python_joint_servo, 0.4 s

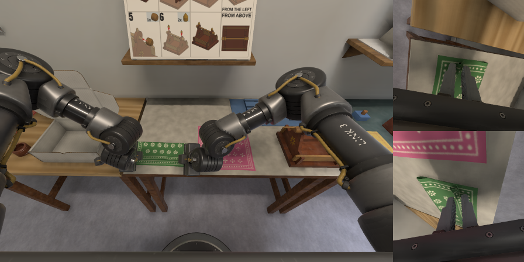R joints 87 3 -117 114 -44 -48 90, 457 58 25, 46 42 -78, -87 1 -50, 12. L joints 95 22 -130 129 -76 -45 -68, 471 259 25, 49 16 -85, 87 -1 50, 12. Torso joints 707. Base. Head 0 50. Camera 127 0 598, 64 0 -77, 0 -100 0
right.servo_j([1.516, 0.060, -2.047, 1.995, -0.762, -0.832, 1.578])
right.gripper.move(0.012)
left.servo_j([1.666, 0.388, -2.275, 2.253, -1.322, -0.791, -1.182])
left.gripper.move(0.012)
torso.move(0.707)
base.move(0.000, 0.000, 0.000)
head.move(0.001, 0.873)

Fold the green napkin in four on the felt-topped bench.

right.servo_j([1.522, 0.053, -2.042, 2.013, -0.788, -0.841, 1.611])
right.gripper.move(0.030)
left.servo_j([1.668, 0.378, -2.282, 2.270, -1.337, -0.795, -1.147])
left.gripper.move(0.030)
